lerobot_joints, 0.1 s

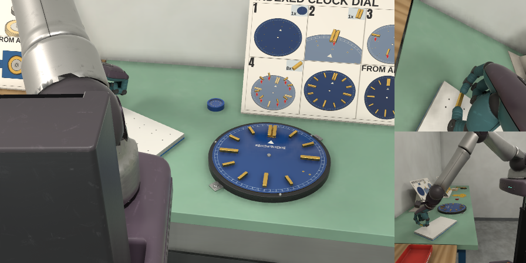R joints -21 68 -9 77 120 -24 -72, 672 91 42, 0 0 -100, 82 -58 0, 12, tips 18 27 107, 18 66 108, 7 44 64, -9 41 57, -21 40 52. Torso joints 835. Base. Camera -539 -171 812, 82 3 -58, 2 -100 -2
{"j1.pos": -21.4, "j2.pos": 67.9, "j3.pos": -9.0, "j4.pos": 76.7, "j5.pos": 119.8, "j6.pos": -24.4, "j7.pos": -71.6, "grip.pos": 13, "thumb_x.pos": 17.8, "thumb_y.pos": 27.4, "thumb_z.pos": 106.7, "index_x.pos": 18.2, "index_y.pos": 65.8, "index_z.pos": 107.6, "middle_x.pos": 6.7, "middle_y.pos": 43.9, "middle_z.pos": 63.8, "ring_x.pos": -9.4, "ring_y.pos": 40.6, "ring_z.pos": 57.1, "little_x.pos": -21.3, "little_y.pos": 40.5, "little_z.pos": 51.7, "t1.pos": 835.1, "forward.pos": 0.0, "left.pos": 0.0, "turn_left.pos": 0.0}

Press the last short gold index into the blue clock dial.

{"j1.pos": -21.8, "j2.pos": 64.8, "j3.pos": -13.7, "j4.pos": 83.6, "j5.pos": 114.2, "j6.pos": -16.1, "j7.pos": -69.4, "grip.pos": 0, "thumb_x.pos": 19.0, "thumb_y.pos": 42.0, "thumb_z.pos": 100.0, "index_x.pos": 20.5, "index_y.pos": 51.0, "index_z.pos": 100.8, "middle_x.pos": 6.7, "middle_y.pos": 44.9, "middle_z.pos": 62.3, "ring_x.pos": -10.5, "ring_y.pos": 41.4, "ring_z.pos": 56.3, "little_x.pos": -21.2, "little_y.pos": 40.9, "little_z.pos": 51.2, "t1.pos": 834.7, "forward.pos": -0.1, "left.pos": 0.2, "turn_left.pos": 0.0}
